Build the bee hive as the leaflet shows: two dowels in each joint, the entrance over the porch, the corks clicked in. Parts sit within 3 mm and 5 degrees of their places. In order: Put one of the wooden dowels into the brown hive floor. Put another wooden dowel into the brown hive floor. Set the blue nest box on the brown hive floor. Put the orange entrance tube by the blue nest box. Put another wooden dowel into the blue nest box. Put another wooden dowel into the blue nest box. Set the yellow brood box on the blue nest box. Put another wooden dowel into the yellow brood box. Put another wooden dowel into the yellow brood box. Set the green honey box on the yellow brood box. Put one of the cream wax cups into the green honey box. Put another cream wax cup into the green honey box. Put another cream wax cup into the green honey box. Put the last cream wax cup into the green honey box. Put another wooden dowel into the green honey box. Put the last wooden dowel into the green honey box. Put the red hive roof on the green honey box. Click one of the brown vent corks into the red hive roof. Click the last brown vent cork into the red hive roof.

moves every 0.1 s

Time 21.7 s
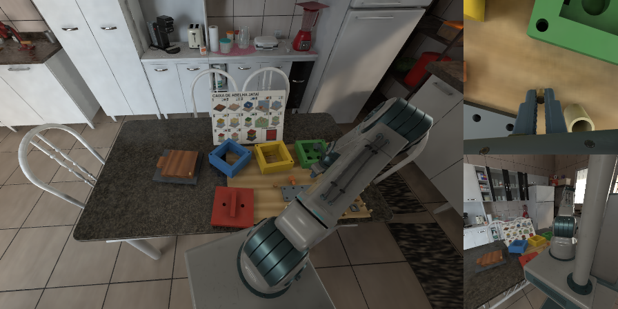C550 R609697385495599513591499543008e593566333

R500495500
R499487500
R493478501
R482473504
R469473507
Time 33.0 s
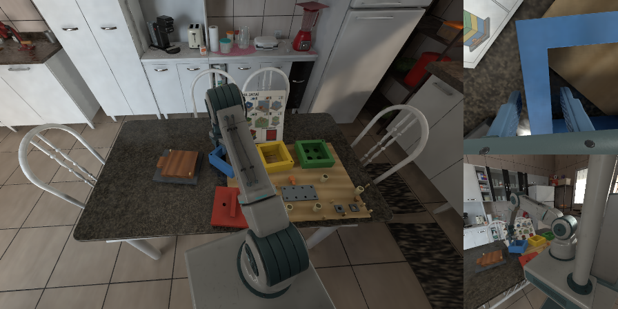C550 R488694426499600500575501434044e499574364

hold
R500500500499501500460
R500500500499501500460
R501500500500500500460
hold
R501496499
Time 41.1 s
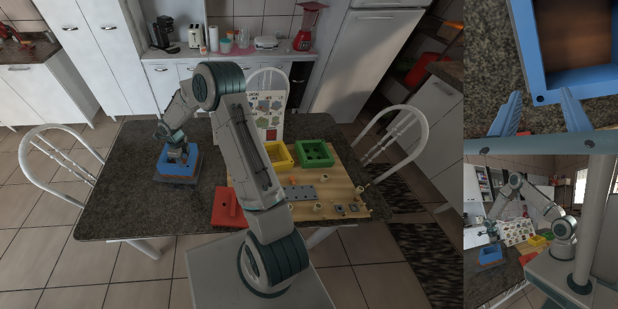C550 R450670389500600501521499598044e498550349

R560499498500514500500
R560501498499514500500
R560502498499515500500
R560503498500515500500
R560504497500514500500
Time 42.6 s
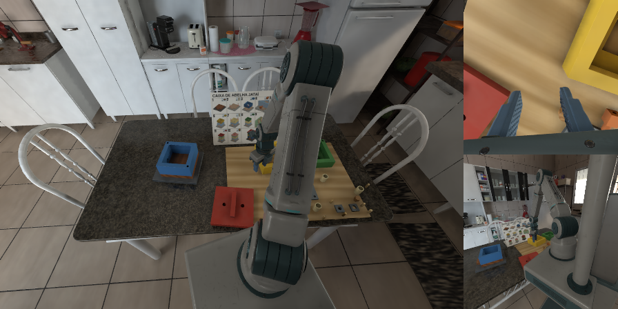C550 R540678385500600500582500557044e543541345

R559510498500514500500
R559512498500515499500
R558513498500515499500
R554514498500513500500
R548514498500512500500
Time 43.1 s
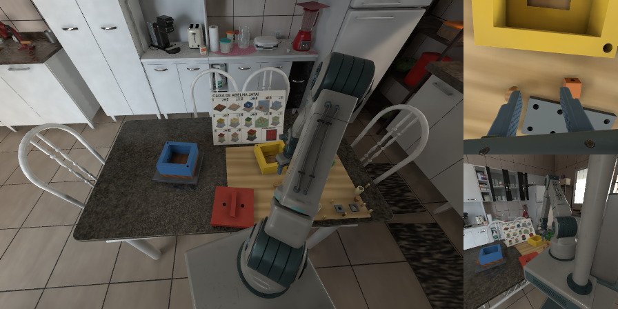C550 R570684383500600500594500535044e560548344

R537513498500509500500
R523512499500506499500
R512508500501504499500
hold
hold
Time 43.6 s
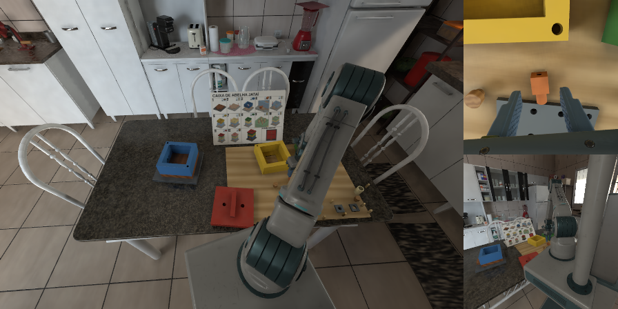C550 R581689383500600501597500525044e567552345

R499500500
hold
hold
hold
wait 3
R500505500
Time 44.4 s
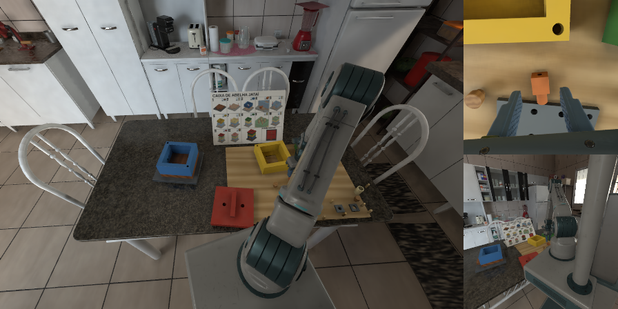C550 R581689383500600501597499525044e567552345

R499511500
R499517500
R500519500
R501519500
R500518499
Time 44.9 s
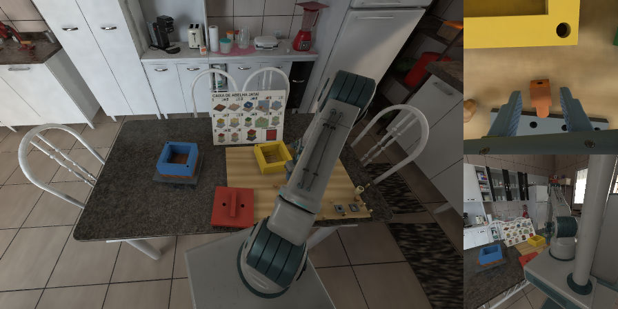C550 R581698383500600501597499525044e568558349

R500514499
R500509500
R500504500
R500502500
hold
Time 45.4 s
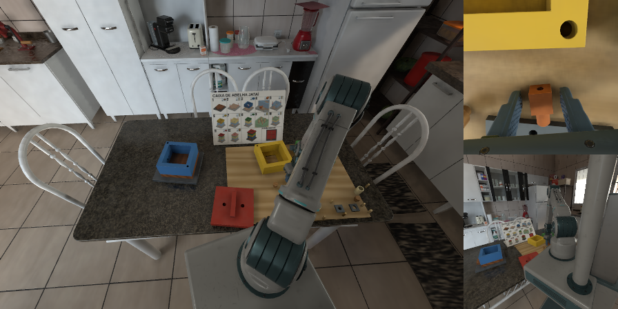C550 R581701383500600501597499525044e569562351

hold
hold
R500499500500500500460
R500499500500500500460
R500500500500500500461
hold
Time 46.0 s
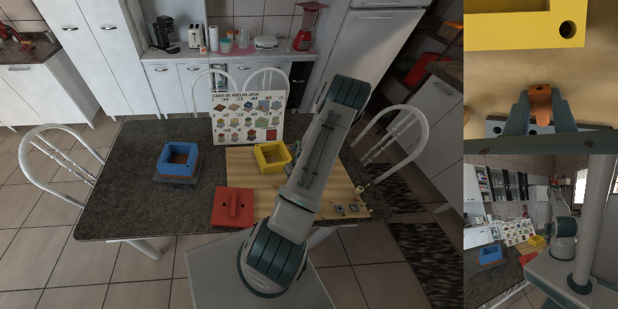C550 R581701383500600501597499525023e569562351

R499496500
R499490500
R493483501
R483481502500499500500
R470479504500497500500
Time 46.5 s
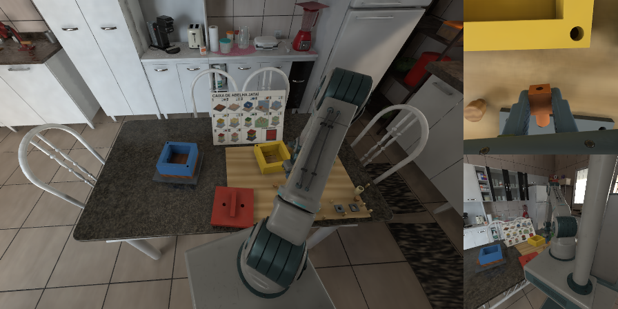C550 R576694384500600501597499526023e566557349

R459478506500494500500
R452477507500491500500
R448478507499490500500
R446479507499490501500
R445481507500490501500
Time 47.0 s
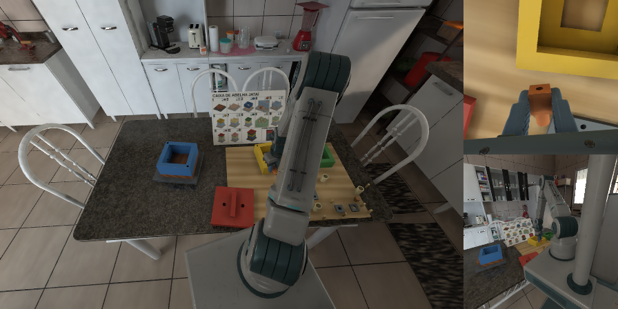C550 R552683387500600501591500540023e549547348

R445481508500490500500
R445482508500489500500
R445483509500490500500
R445484508500490500500
R444484508500490500500
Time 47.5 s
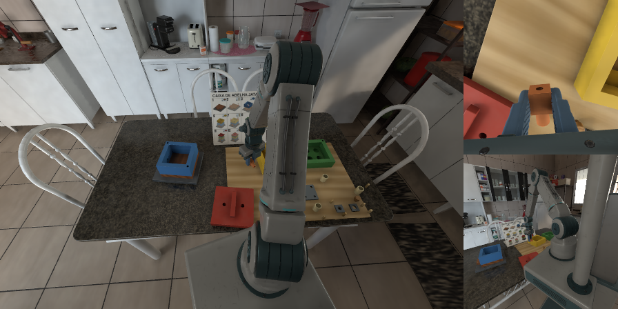C550 R523675391500600501583499556023e532542347

R444485508500489501500
R445485508500490501500
R445486508500490501500
R443487508500490500500
R443488508500490500500
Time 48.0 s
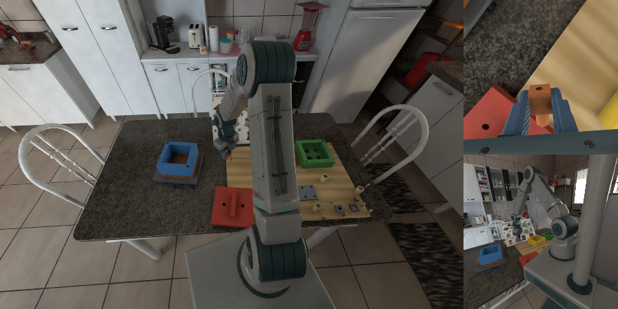C550 R495667396499600501571500570023e519541345

R443489509500489500500
R444489509500489500500
R443490508500490500500
R443492508500490500500
R443493508500490501500
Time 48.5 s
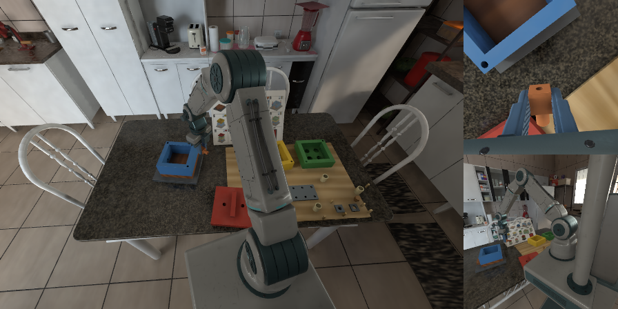C550 R466662400500600500557500582023e506545347

R443494509500490501500
R442495508501490500500
R442497508501490500500
R442499508500490500500
R442501509500490501500
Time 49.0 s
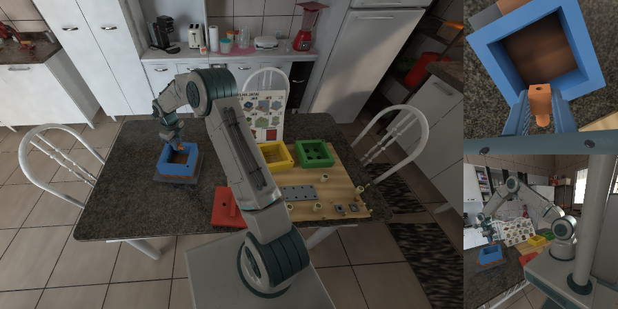C550 R437660405499600500542500591023e492556351

R442505509500489501500
R443509508501489500500
R445514508501490500500
R446521508501490500500
R454530507500490501500
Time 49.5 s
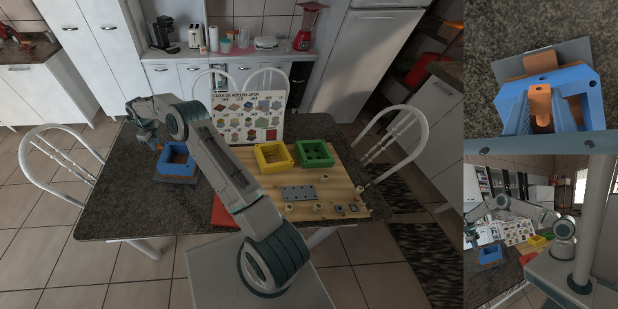C550 R409667409500600500525500597023e474579353

R465538505500490501500
R479542504501491501500
R491542502501492500500
R498536501500494500500
R502525501500496500500
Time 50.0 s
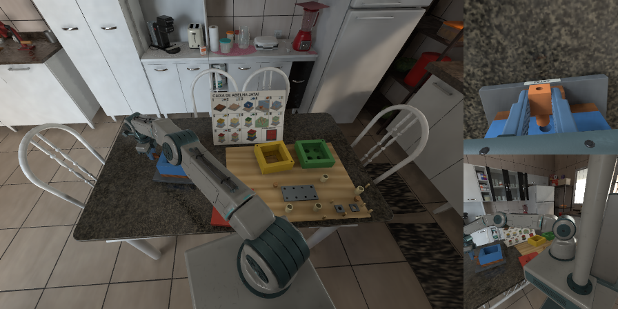C550 R402687410499600499512501599023e464605352

R502514501
hold
R501501500500499500500
hold
hold
R500500500
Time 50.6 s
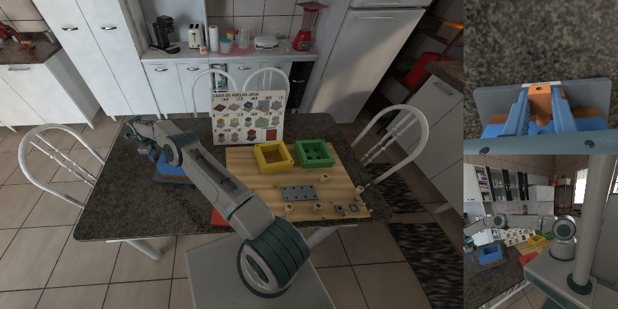C550 R402689411499600500510500600023e464607353

hold
R503500500
R507500499
R510499499
R510500498
R508499499
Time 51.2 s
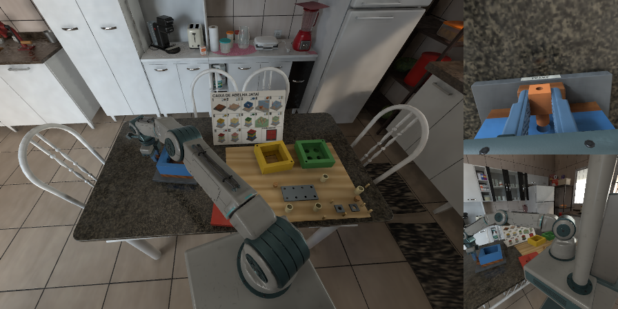C550 R405689410499600500510500600023e467601354

R507500499
R505499500
hold
hold
hold
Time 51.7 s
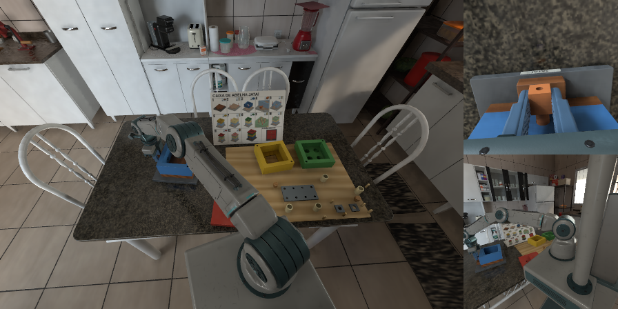C550 R407689410499600500510500600023e468599355

R502500500
R504500500500500499500
R506500500500500498500
R505501499500500497500
R505501499500500497500
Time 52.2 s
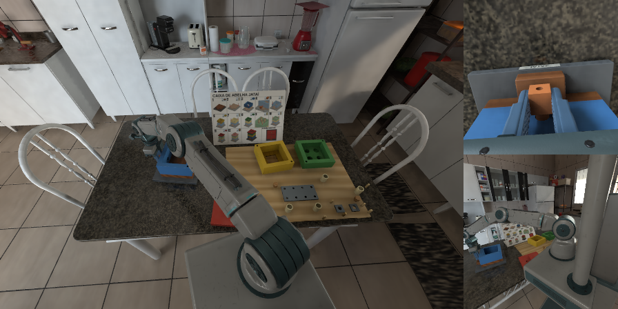C550 R409689410502600500510500600023e468598355

R505501499500500497500
R506501500
R505500500
R504501500499501499500
hold
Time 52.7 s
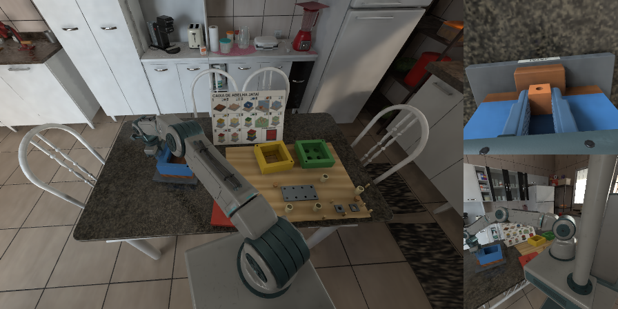C550 R411689410505600499510500599023e468598355

R500501499500500500500
hold
hold
hold
R501501500500500500515
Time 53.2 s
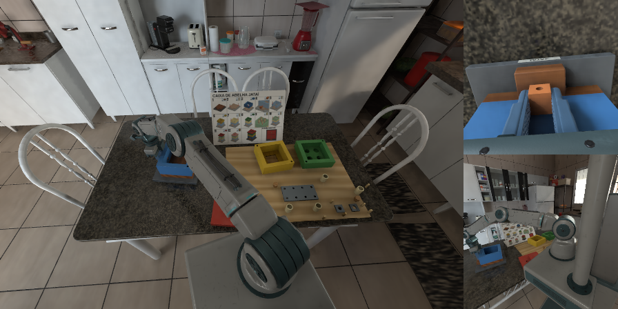C550 R411689410505600500510500600028e468597355

hold
hold
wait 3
R500499500500500500506
hold
hold
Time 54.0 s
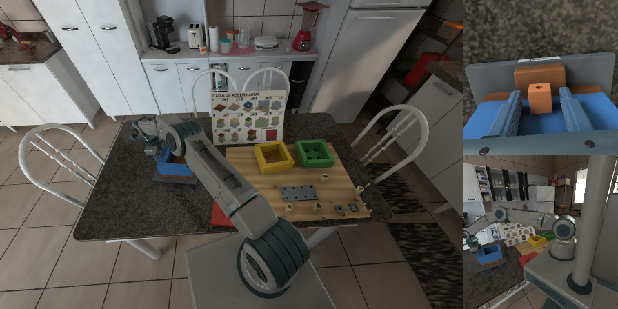C550 R412689410505600500510500600044e468597355

hold
R496498500
R489494501
R484489501
R485485501
R492477500500501500500
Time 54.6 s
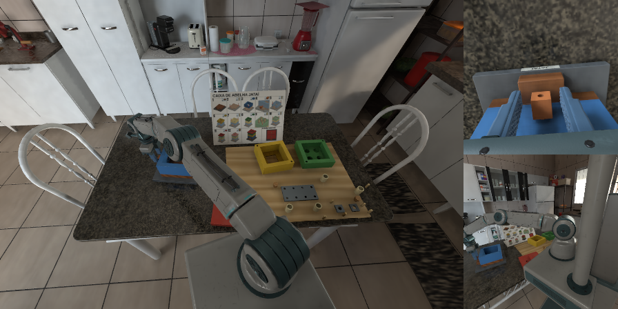C550 R407685410504600500510500599044e465601353

R500467499
R512458497500503500500
R525456494500505500500
R536459491500507500500e533434501
R544465489500508501500
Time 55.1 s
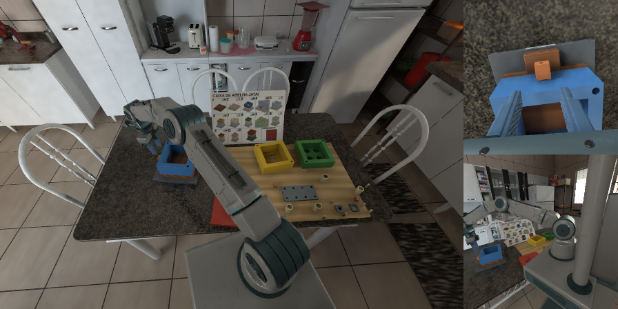C550 R414667408504600500516499599044e473579353

R549473487500508501500
R552480486500507500500
R554485485499507500500
R555489486499507500500
R556492486499507500500
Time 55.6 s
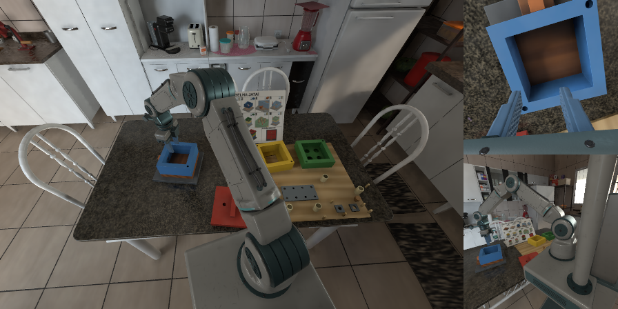C550 R440657400503600500529499596044e492553348

R556495485500507500500
R555497485500507500500
R556498485499508500500
R556500486499507500500
R556502486500507500500
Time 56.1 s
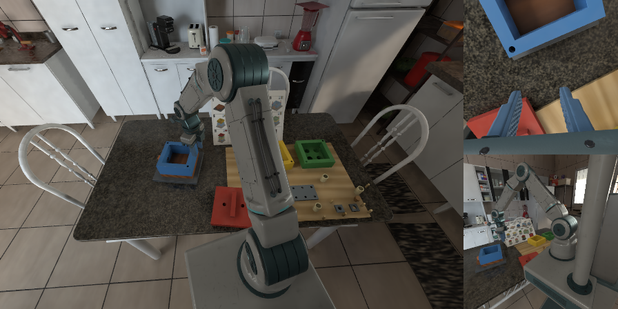C550 R468656393503600499541500591044e507540341

R555503485500507500500
R555503485500507500500
R556504486500507500500
R556505486500508500500
R555506486500508500500
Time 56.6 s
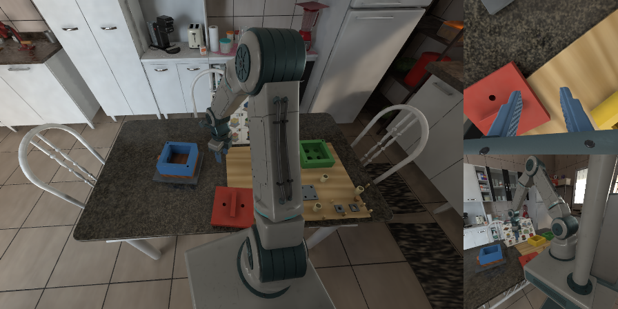C550 R496658385502600500552499585044e520532335

R555507485500507500500
R555508486500507500500
R555508485499507500500
R554509486500507500500
R555509486500507500500
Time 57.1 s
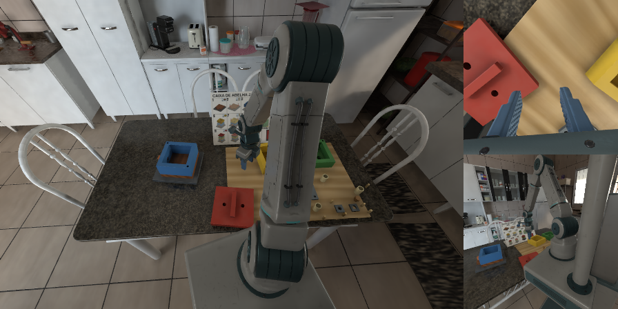C550 R524662377502600499562500578044e532530331

R555510486500507500500
R555510486500507500500
R554511485500507500500
R554511486500507500500
R554512486500508500500
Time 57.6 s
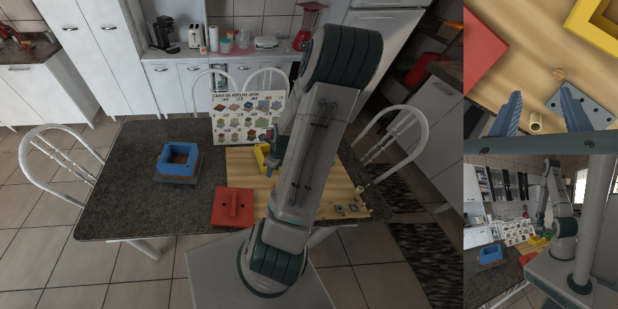C550 R551667370501600499572500570044e546531330

R554513486500508500500
R554513486501507500500
R554513486501507500500
R554513486500507500500
R554514486500507500500
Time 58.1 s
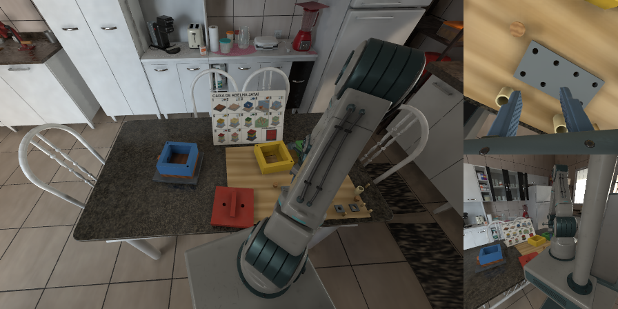C550 R579674363500600500580500560044e564536328

R554515487500507500500
R554516486500507499500
R553516486500507499500
R552516487501507500500
R549516487501507500500
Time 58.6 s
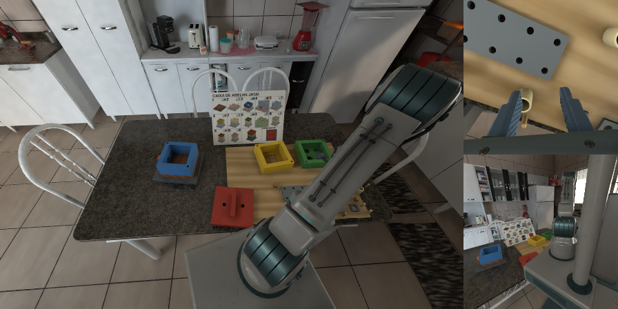C550 R606682355500600500587500550044e582545324

R543516489501506500500
R532513492500505500500
R521510494
R512506497500502499500
R505503499
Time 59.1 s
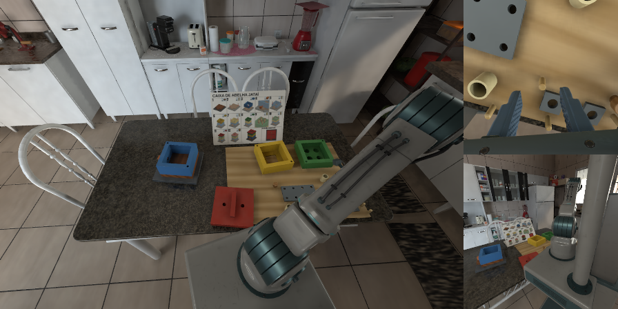C550 R621688351500600500590500543044e591553321

hold
hold
R500506499
R500512499
R499518500
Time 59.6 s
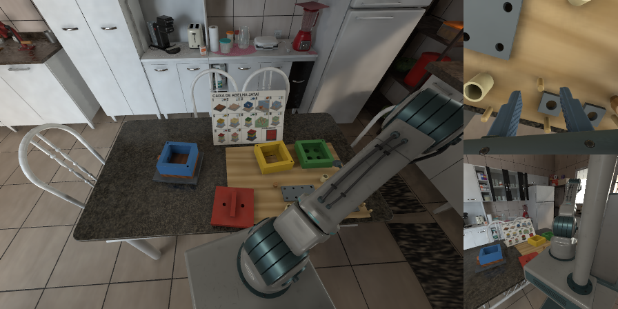C550 R621690351500600501590499543044e592554322

R500520500
R500517500
R500512500
hold
hold
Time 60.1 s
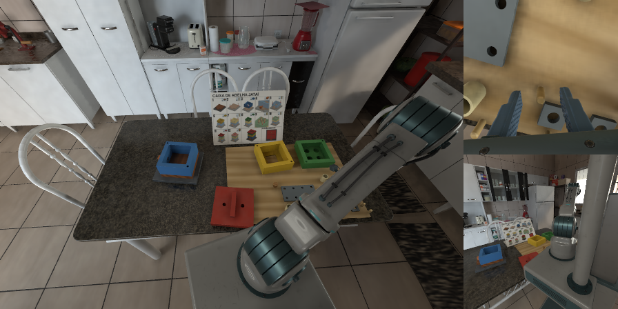C550 R621698351500600500591499543044e595560325

R500500500
hold
hold
R500500500500500500460
R500499500500500500460
R500500500500500500468
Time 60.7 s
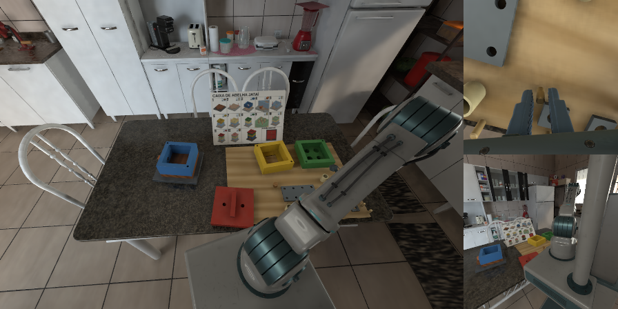C550 R621698351500600501591499543008e595560325

hold
hold
hold
R500495500
R499488500
R494481501
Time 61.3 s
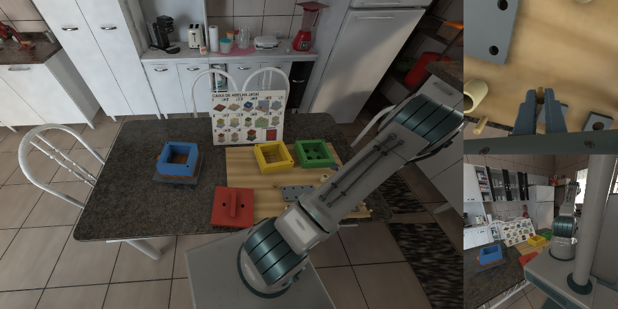C550 R621695351501600501590499543008e594558324

R484479503
R472478506
R460479508
R452481510
R448483511
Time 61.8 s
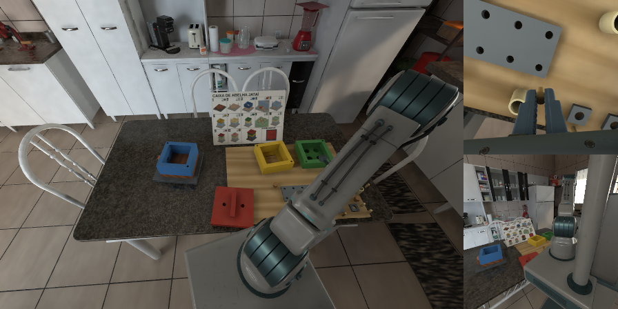C550 R603685355501600501590499543008e582547326

R446485511
R446487510
R446488510
R445489511
R445489511
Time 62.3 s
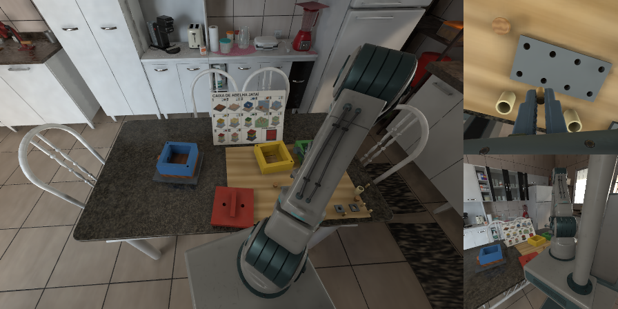C550 R576678361501600501590499543008e563539332

R445490511
R446491511
R446491511500501501500
R445492511
R445492511
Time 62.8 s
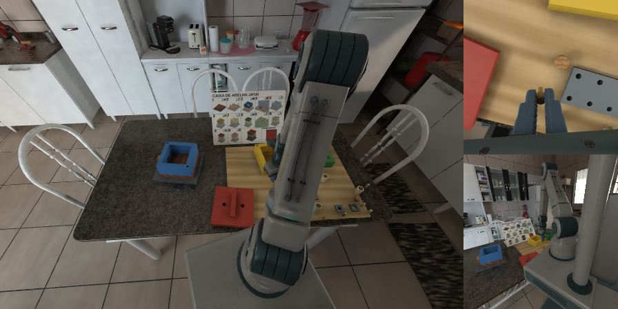C550 R548674367500600501591500542008e544534335

R445493511
R445492512
R445493512500500500500
R445493512
R445494511
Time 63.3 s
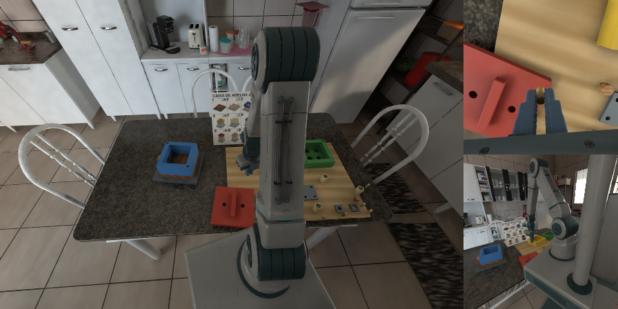C550 R520670373500600500591500542008e525532335

R445494511
R445495511
R445495512
R445495512
R444495512
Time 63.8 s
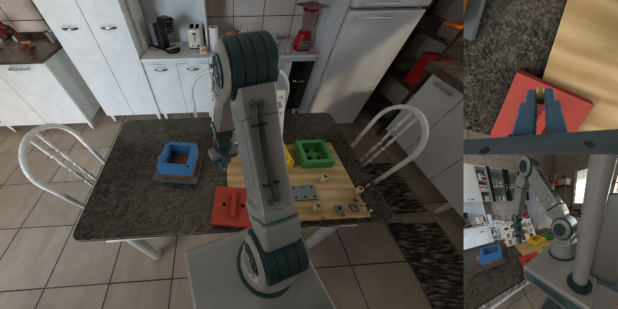C550 R492667379500600500591500542008e509534335

R444496511
R445496511
R445496512
R445497512
R448499511500501500500
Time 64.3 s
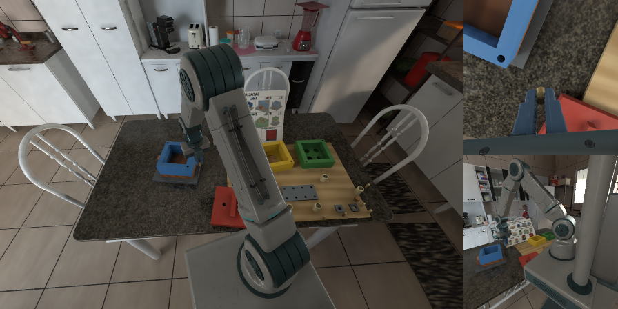C550 R464665385500600500591500542008e494540336

R455500509
R466501507
R477502505
R487502503
hold
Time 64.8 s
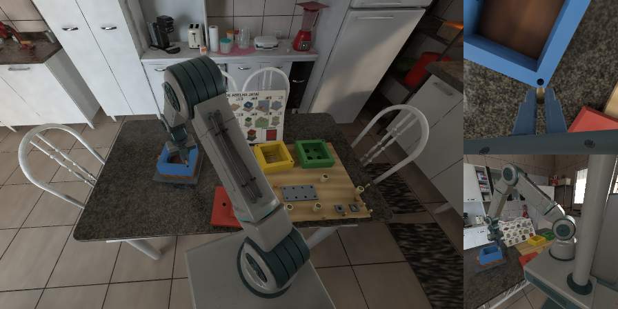C550 R451666388500600500591500541008e486545337

hold
hold
hold
R500500500
R500503500
R500509500
